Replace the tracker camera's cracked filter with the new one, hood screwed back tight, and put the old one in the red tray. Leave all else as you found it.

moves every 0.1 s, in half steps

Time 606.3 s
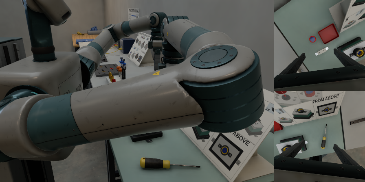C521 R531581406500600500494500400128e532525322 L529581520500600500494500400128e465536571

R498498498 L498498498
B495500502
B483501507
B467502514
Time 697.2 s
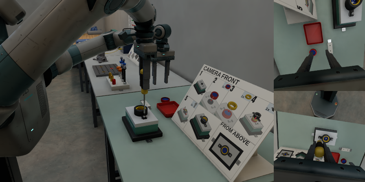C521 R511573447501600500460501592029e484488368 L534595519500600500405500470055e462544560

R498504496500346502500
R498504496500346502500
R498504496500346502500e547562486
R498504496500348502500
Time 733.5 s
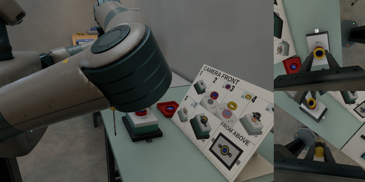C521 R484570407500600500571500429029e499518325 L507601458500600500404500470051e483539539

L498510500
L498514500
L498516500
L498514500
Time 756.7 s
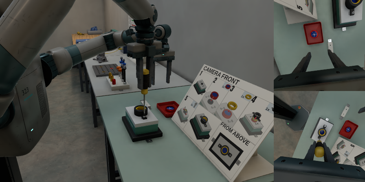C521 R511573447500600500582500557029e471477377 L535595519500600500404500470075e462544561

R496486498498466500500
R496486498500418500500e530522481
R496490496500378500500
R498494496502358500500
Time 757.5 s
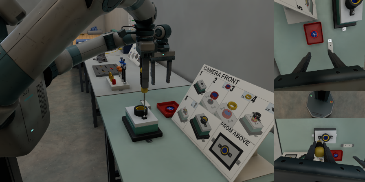C521 R510572447500600500475500597029e484488367 L535595519500600500404500470075e462544561

R498498496500348500500
R498498496500350502500e547558486
R500498496500350502500
R500498496500350502500
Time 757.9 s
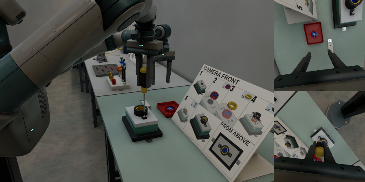C521 R510571447500600499415500552029e492497364 L535595519500600500405500470075e462544561

R498498498500348500500e539558494
R498498498502348500500
R498498498500348500500e530552501
R500500498500348500500
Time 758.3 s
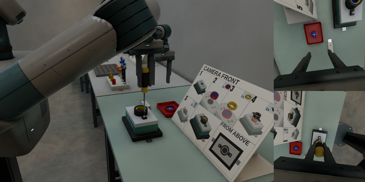C521 R511571447500600500409500458029e498506362 L535595519500600500404500470075e462544561

R500500498500348500500
R500498500500348502500e525550508
R498498500500350502500
R498498500500350500500
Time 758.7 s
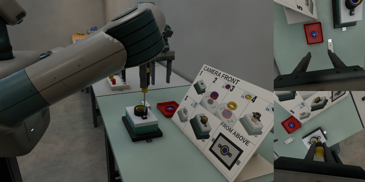C521 R511571447500600500463500407029e502514363 L535595519500600500404500470075e462544561

R498498500500350500500
R498498500500350500500e515542511
R498500500500382500500
R496504498500430500500
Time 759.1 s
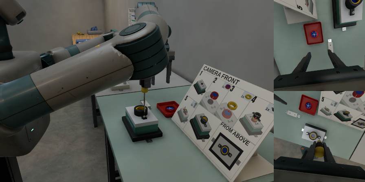C521 R511572447499600500553500415029e505521364 L535595519500600500405500470075e462544561

R496508498
R496512498
R498512498500532500500
R498506496500582500500
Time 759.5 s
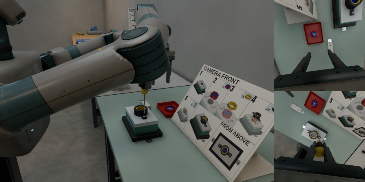C521 R511573447500600500563500422029e505522364 L535595519500600500404500470075e462544561

R496504496500624500500
R496504496500644500500e486464497
R496504498498650500500
R496504498500652500500
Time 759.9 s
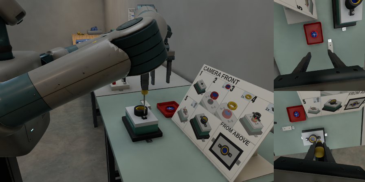C521 R511573447500600500491500400029e503517363 L534595519500600500404500470075e462544561

R496504498500654500500
R496504498500654500500e478456502
R496504498500654500500
R498504498500654500500
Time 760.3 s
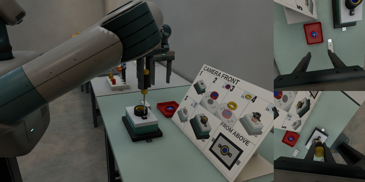C521 R511573447500600500425500434029e499509363 L534595519500600500404500470075e462544561

R498504498500654500500
R498504498500654500500e471452511
R498504498498654498500
R498504498498654498500
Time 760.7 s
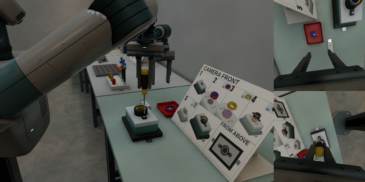C521 R511573447499600500401499516029e494501363 L535595519500600500404500470075e462544561

R498504498498652498500
R498504498498652498500e458448522
R498504498498654500500
R498504498498654500500
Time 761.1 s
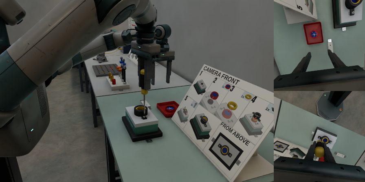C521 R511573447499600500458500591029e488492366 L534595519500600500404500470075e462544561

R498504498498654500500e447448535
R498504496498654498500
R498504496498654498500
R498504496498652498500
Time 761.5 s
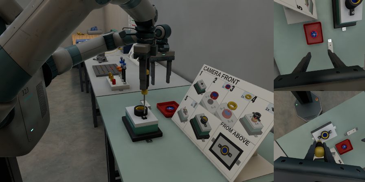C521 R511573447499600501542500591029e478483371 L534595519500600500404500470075e462544561

R498504496498618500500
R498504496498572500500
hold
hold
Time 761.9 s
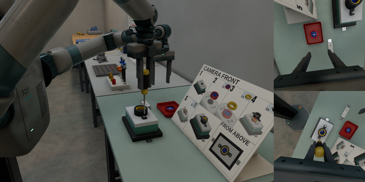C521 R511573447500600501581500558029e472479375 L534595519500600500404500470075e462544561

hold
hold
R498494498
R496488500498492500500
R496486500498452500500
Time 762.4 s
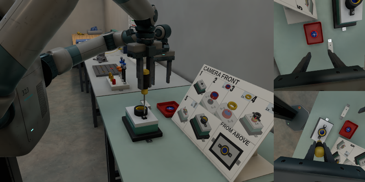C521 R511573447499600500582500557029e472479375 L535595519500600500404500470075e462544561

R496486498498406500500
R496492496500370500500
R498496496502354500500e559548465
R498498496502350500500
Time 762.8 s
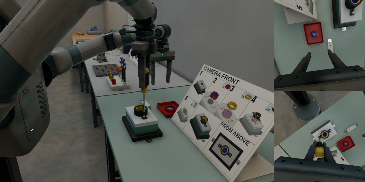C521 R510572447500600499533501595029e479484371 L535595519500600500404500470075e462544561

R496498496502350500500
R496498496500350500500
R496498496500350500500e552558481
R498498496500348500500
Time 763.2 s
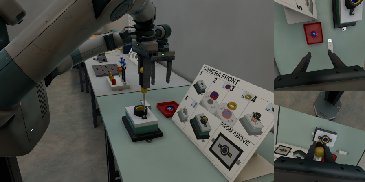C521 R510572447500600499449501586029e488492366 L535595519500600500405500470075e462544561

R498498496502348502500
R498498496502348502500e541558490
R500498496500350502500
R500498498500348500500
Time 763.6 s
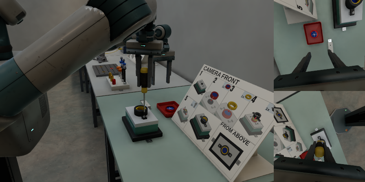C521 R510572447500600500404500527029e495501363 L535595519500600500404500470075e462544561

R500498498500348500500
R500498498500348500500e530554501
R500498498500350500500
R498498498500350500500
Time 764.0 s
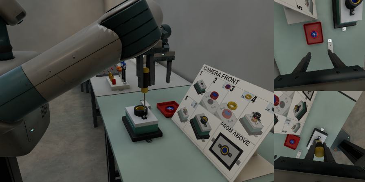C521 R511572447500600500424500435029e500510362 L535595519500600500404500470075e462544561

R498498498500348500500e523548508
R498498500500348500500
R500498500500348502500
R498498500500348502500
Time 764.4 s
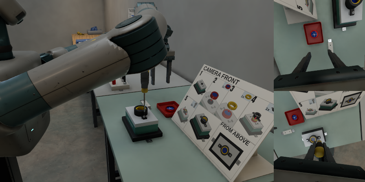C521 R511572447500600500501500400029e503517363 L535595519500600500404500470075e462544561

R498500500500356500500e513536513
R498502500500398500500
R498504500500444498500e500500504
R496508498e498494500
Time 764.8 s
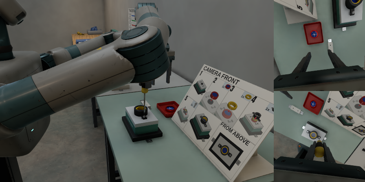C521 R511572447500600500562500421029e505522364 L535595519500600500404500470075e462544561

R496512498500502500500e494484495
R496510496500548500500e492480495
R498506496500596500500e488470497
R496504496500632500500
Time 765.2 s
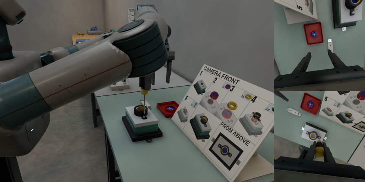C521 R511573447500600500545500411029e504518363 L534595519500600500404500470075e462544561

R496504496500646500500
R496504498500650500500e480460502
R496504498500650500500
R496504498500646500500e484470505
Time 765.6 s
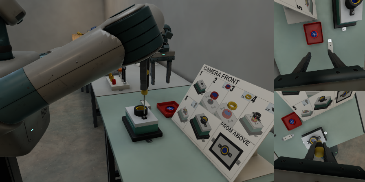C521 R511573447500600500464500407029e500511363 L534595519500600500404500470075e462544561

R496504498500638500500
R498504498500636500500
R498504498500642500500
R498504500500648500500e473456512
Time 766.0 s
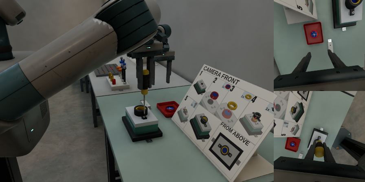C521 R511574447499600500408499461029e497505363 L535595519500600500404500470075e462544561

R498504500498652498500
R498504500498652498500
R498504498498652498500
R498504498500652498500e460450520
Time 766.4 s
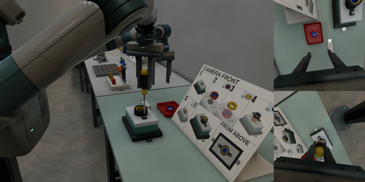C521 R511574447499600500406500535029e491497365 L534595519500600500404500470075e462544561

R498504496500652498500
R498504496498654498500
R498504498498654500500e449448535
R498504498498654500500
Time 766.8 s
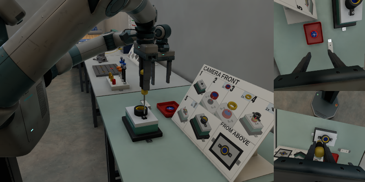C521 R511574447499600501477499597029e484488368 L534595519500600500404500470075e462544561

R498504498498652500500
R496504498496652498500
R498504496496652500500
R498504496498624500500
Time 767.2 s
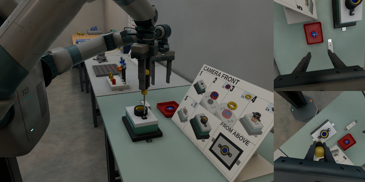C521 R511574447499600501559500581029e474480374 L534595519500600500404500470075e462544561

R498504496498576500500
hold
hold
hold
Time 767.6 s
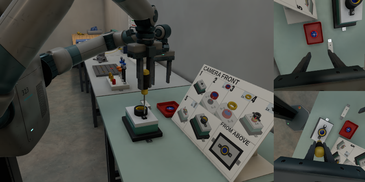C521 R511574447499600501582500557029e470477377 L534595519500600500404500470075e462544561

hold
R496494498
R496488498498492500500e512510499
R496484498498452500500e534524481
R496486498500406500500e555538465
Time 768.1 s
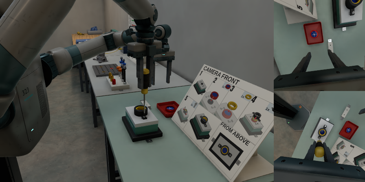C521 R511573447499600500578501562029e471478376 L535595519500600500404500470075e462544561

R496492498500370500500
R496496496502354500500
R496498496502350500500
R496498496502350500500
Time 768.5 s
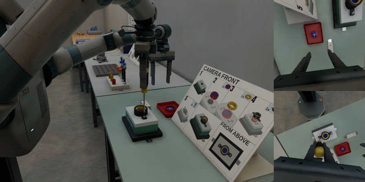C521 R510572447500600500511500599029e482486369 L535595519500600500404500470075e462544561

R498498496500350500500e554558477
R498498496500348500500
R498498496500348500500
R498498496500348502500e545558488
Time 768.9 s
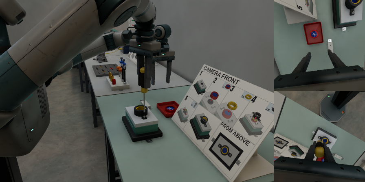C521 R510572447500600499431501573029e490495365 L535595519500600500404500470075e462544561

R498498496500350502500
R500498496502350502500
R500500498502358500500
R500500498502364500500e526544498
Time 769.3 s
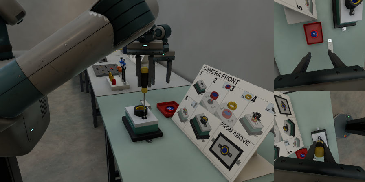C521 R511572447500600500400500505029e497504363 L535595519500600500404500470075e462544561

R498498498500366500500e518532504
R498498498500360500500
R498496500500354500500e522542506
R500498498500350500500
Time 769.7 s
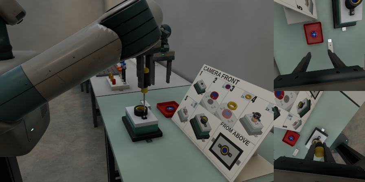C521 R511572447500600500434500425029e500510362 L534595519500600500404500470075e462544561

R500498498500350500500
R500500500500348500500e519546510
R498498500500348500500
R498498500500348500500
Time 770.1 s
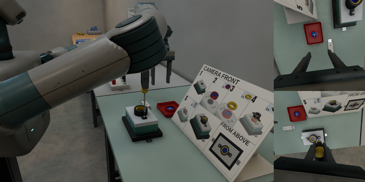C521 R511572447500600500514500401029e503517363 L535595519500600500404500470075e462544561

R496500500500380500500
R496504500500426500500
R498508498
R498512498
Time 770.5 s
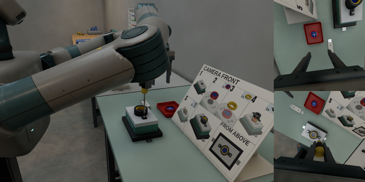C521 R511573447500600500563500422029e505522364 L535595519500600500404500470075e462544561

R496512498500528500500
R496506496500576500500e494484497
R496504496500620500500
R496504496500644500500
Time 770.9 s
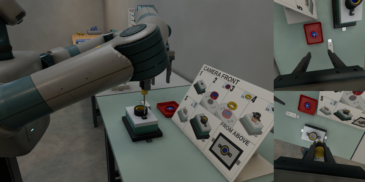C521 R511574447500600500535500406029e504520363 L534595519500600500404500470075e462544561

R496504498498652500500
R496504498498652500500e482458502
R496504498500652500500
R496504498500652500500
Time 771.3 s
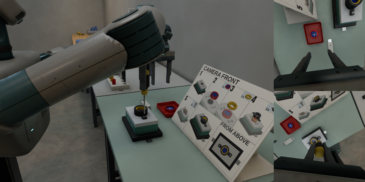C521 R511574447500600499452499412029e501513363 L535595519500600500404500470075e462544561

R496504498500648500500
R498504498500642500500
R498504498500636500500
R498504498500640500500
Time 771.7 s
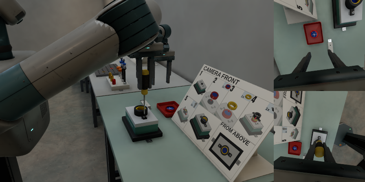C521 R511574447499600500403499476029e498506363 L534595519500600500404500470075e462544561

R498504498498646498500
R498504498498650498500
R498504498498652498500
R498504498498654498500
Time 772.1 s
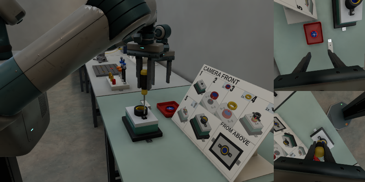C521 R511574447499600500417499556029e493499364 L534595519500600500404500470075e462544561

R498504498498654498500e458448522
R498504498498654498500
R498504496498654498500
R498504496498654498500e449448533
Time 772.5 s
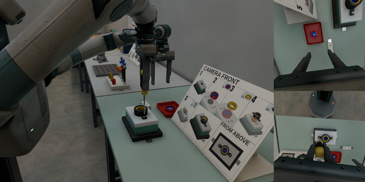C521 R511574447499600500489500599029e486490367 L534595519500600500404500470075e462544561

R498504496498654500500
R498504496498652500500
R498504496498638500500
R498504496498596500500
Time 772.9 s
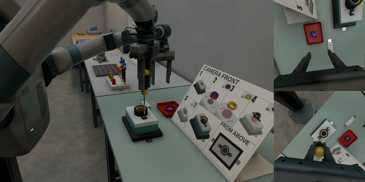C521 R511574447499600501568500573029e477482372 L534595519500600500404500470075e462544561

hold
hold
hold
R498502496498502500500
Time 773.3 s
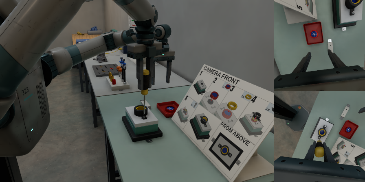C521 R511574447499600501582500557029e475480374 L535595519500600500405500470075e462544561

hold
R496496498
R496488498
R496486498498466500500e508508501
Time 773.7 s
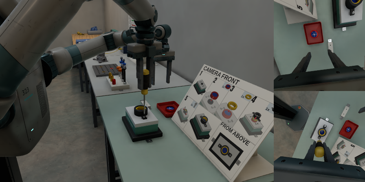C521 R511573447500600500582500557029e475480374 L535595519500600500404500470075e462544561

R496486498498418500500e527524486
R496492498500376500500e549540474
R498496498502356500500e559550467
R498496496502352500500
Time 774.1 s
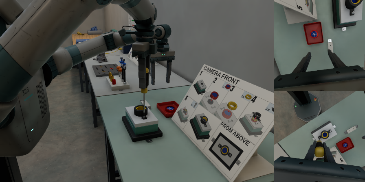C521 R510572447500600499528501596029e480484370 L535595519500600500404500470075e462544561

R498498496502350500500
R496498496500350500500
R498498496500348500500
R498498496500348502500e545558486
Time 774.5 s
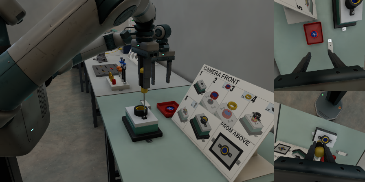C521 R510572447500600500455501589029e489493365 L535595519500600500405500470075e462544561

R498498496500348502500
R498498496500350502500
R498498496502350500500
R500498496502350500500
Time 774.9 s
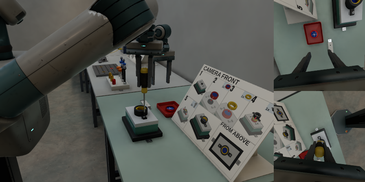C521 R511572447500600500401500512029e495502363 L535595519500600500404500470075e462544561

R500498496502348500500e530552499
R500498498500348500500
R500498498500348500500
R498500500500348500500
